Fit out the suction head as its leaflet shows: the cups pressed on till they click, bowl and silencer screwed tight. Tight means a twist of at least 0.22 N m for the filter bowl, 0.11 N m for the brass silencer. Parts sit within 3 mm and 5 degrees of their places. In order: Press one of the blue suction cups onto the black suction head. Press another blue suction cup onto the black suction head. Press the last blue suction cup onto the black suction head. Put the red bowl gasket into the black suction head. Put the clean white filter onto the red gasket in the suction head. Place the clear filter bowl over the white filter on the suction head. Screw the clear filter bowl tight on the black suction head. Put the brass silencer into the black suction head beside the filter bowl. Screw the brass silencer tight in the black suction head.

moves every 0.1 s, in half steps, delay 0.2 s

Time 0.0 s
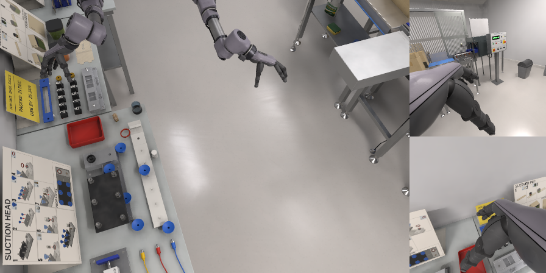C560 R362740452493580441405513529096t515488623i526605624m505606625r484606622l460602603e380727548 L571764470526583451404525491096t515512623i526395624m505394625r484394622l460398603e498727564

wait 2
Rr501490501l500498501
Rr504458494l505476507
Rr505437467l511447495
Rr503450447l512440467
Rr501479458l507463454
Rr500496480l501490466
Rr500499493l499502485
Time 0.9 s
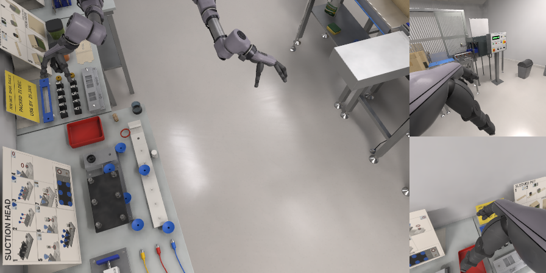C560 R362740452493580441405513529096t515488623i526605624m505606625r489543590l472547597e380727548 L571764470526583451404525491096t515512623i526395624m505394625r484394622l460398603e498727564

Rr500500495l500501494
R499498501501496501500t500503501i500497501m500496500 L494496503501504499500
R494496506503492503500t500507501i499493501m500493500 L487488507503510494500
R489494508504484504500t500510501i499490501m500490500 L479484512504518493500
R483492511504476507500t500511500i499490500m500490500 L476480515504522490500
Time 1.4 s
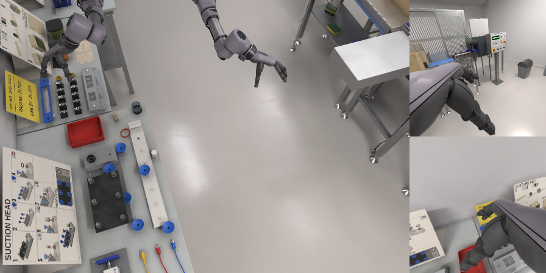C560 R362740452494580441405513528096t515488623i526605625m505605625r489540567l473538560e380727549 L570764470526584451404525492096t515512623i526395624m505394625r484394622l460398603e497727564

R480488514505470509500t500510500i499490500m500489500 L470476518507526487500
R477488516507468510500t500510500i499490500m500489500 L466472519507528485500
R477488516507468510500t500506500i500496500m500495500 L463470519507532485500
R478488515507468510500t500505500i500497500m500496500 L463470522507532485500
R484490512507474507500t500505500r500500499l500500499 L464468520509532486500
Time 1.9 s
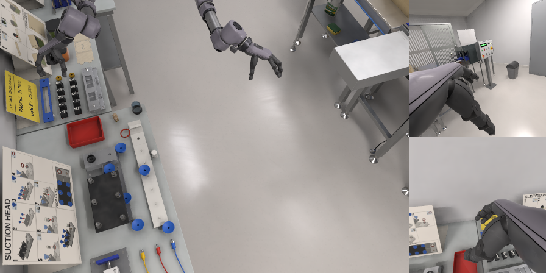C560 R358738455501583444400506508069t515504624i524588626m505589625r489540567l473538560e369724555 L564758474524584451407535513096t515512623i526395624m505394625r484394622l460398603e494728574

R489492508504482504500t500514499i500494499m500493499r500500497l500500498 L463470519509532486500
R496496504503488503500t500501500i500499500m500499500r500500499l500500499 L463468519507532485500
R497498503t500497500r500500501l500500501 L463470522507532485500
Ri500502500l500500501 L464470520507532487500
Rt500497500 L464468520507532487500
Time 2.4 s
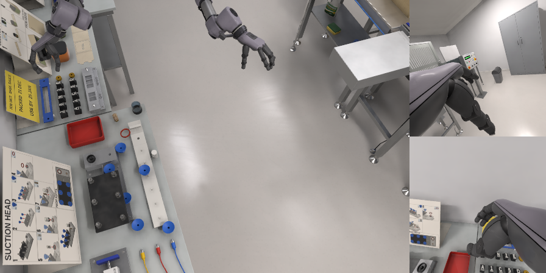C560 R355736458507586449401500487051t515516624i524582625m505582625r489540565l473538558e355719561 L554750479522584451420544541096t515512623i526395624m505394625r484394622l460398603e491726587

L464470520509532486500
L463470519507532485500
L463470519507532485500
L463470522509530486500
L466472519507528487500
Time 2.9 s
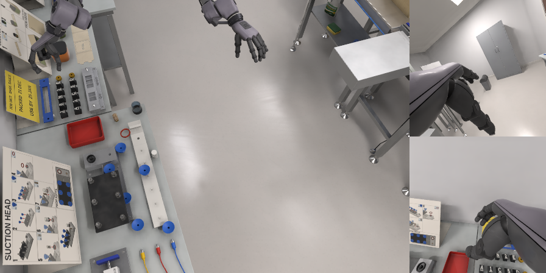C560 R354736458507586449401500487060t515510624i524584625m505584625r489540566l473538560e355719561 L544742484519585451442550564096t515512623i526395624m505394625r484394622l460398603e489723598

L469474516506526489500
L474478514507524490500
L480482511506520492500
L486488508503514494500
hold
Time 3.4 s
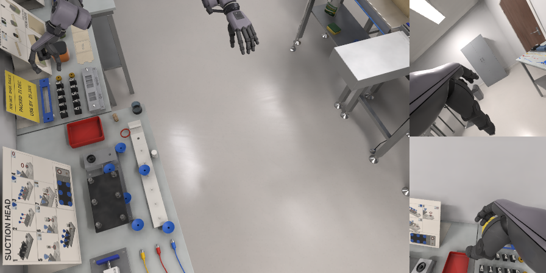C560 R354736458507586449401500487060t515510624i524584625m505584625r489540566l473538560e355719561 L535735489517586452465550579096t515512623i526395624m505394625r484394622l460398603e490720605

L499498501
hold
hold
hold
B501501499
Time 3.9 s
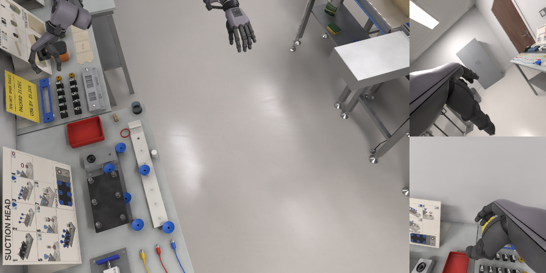C560 R354735458507586449401500487060t515510624i524584625m505584625r489540566l473538560e355719561 L534734490516586453472550582096t515512623i526395624m505394625r484394622l460398603e491719608

B505505497
B510510495
B515515492
B520520489
B525525486
B530529484
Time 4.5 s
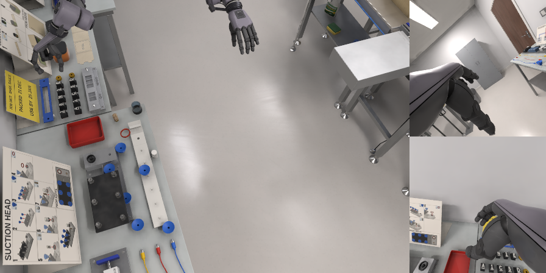C560 R357735457506586449401500488060t515510624i524584625m505584625r489540566l473538560e359719560 L537734487516586452473550582096t515512623i526395624m505394625r484394622l460398603e496719605

B534533482
B538537480
B541541478
B544544477
B548546475
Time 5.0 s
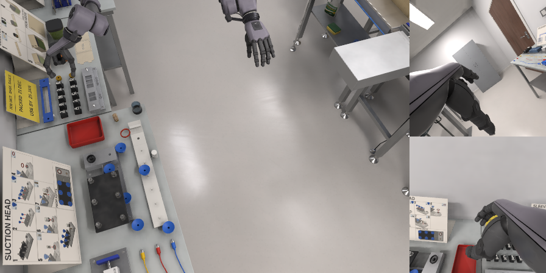C560 R371735451503586449400500494060t515510624i524584625m505584625r489540566l473538560e379719554 L552734470513586451478550584096t515512623i526395624m505394625r484394622l460398603e519719590

B551549473
B553550472
B553551472
B554552471
B556554470
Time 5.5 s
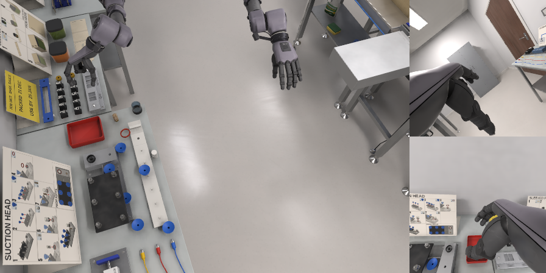C560 R392735441499586449400500503060t515510624i524584625m505584625r489540566l473538560e409719542 L574734443508586450485550585096t515512623i526395624m505394625r484394622l460398603e552719566

B555553471
B554552471
B553551472
B552551472
B550548474
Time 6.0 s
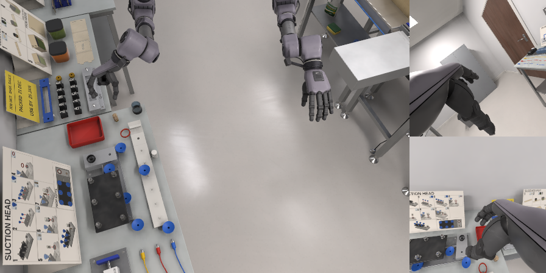C560 R414735427493586449401500514060t515510624i524584625m505584625r489540566l473538560e442719526 L596734410503586450494550586096t515512623i526395624m505394625r484394622l460398603e586719534

B547545475
B544543476
B540540478
B538537480
B533532483
